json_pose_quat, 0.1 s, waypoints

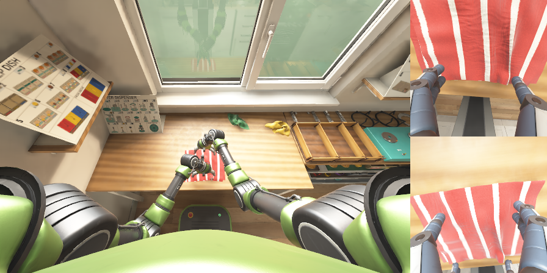R 517 3 826, 0 -2 -100, -1 -100 2, 123, tips 0 -71 146, 12 69 147, -12 69 147. L 360 10 827, 0 2 -100, -1 -100 -2, 121, tips 0 70 146, 12 -68 147, -12 -68 147. Base. Head 0 58. Camera 102 0 1708, 53 0 -85, 0 -100 0
{"right": {"position": [0.517, 0.003, 0.826], "rotation": [0.009, 1.000, -0.006, 0.002], "gripper": 0.123, "thumb": [0.000, -0.071, 0.146], "index": [0.012, 0.069, 0.147], "middle": [-0.012, 0.069, 0.147]}, "left": {"position": [0.360, 0.010, 0.827], "rotation": [0.009, -1.000, 0.003, 0.001], "gripper": 0.121, "thumb": [0.000, 0.070, 0.146], "index": [0.012, -0.068, 0.147], "middle": [-0.012, -0.068, 0.147]}, "base": [0.000, 0.000, 0.000], "head": [-0.001, 1.013]}

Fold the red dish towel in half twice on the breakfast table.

{"right": {"position": [0.499, -0.040, 0.830], "rotation": [0.007, 1.000, -0.005, 0.005], "gripper": 0.113, "thumb": [0.000, -0.066, 0.146], "index": [0.012, 0.065, 0.147], "middle": [-0.012, 0.063, 0.147]}, "left": {"position": [0.358, 0.032, 0.828], "rotation": [0.005, -1.000, -0.001, -0.002], "gripper": 0.113, "thumb": [0.000, 0.066, 0.146], "index": [0.012, -0.063, 0.147], "middle": [-0.012, -0.063, 0.147]}, "head": [0.002, 1.013]}
